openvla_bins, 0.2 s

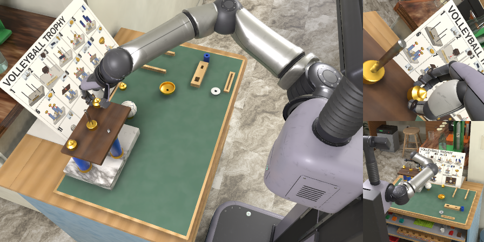R -242 -54 869, 0 56 83, -93 -30 21, 19, tips 12 22 104, 21 54 106, 5 55 105, -8 36 46. Base. Camera 866, -1 -56 -83

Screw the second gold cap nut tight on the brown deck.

128 128 128 128 143 150 13 128 128 128 128 128 128 128 128 128 128 128 128 128 128 128
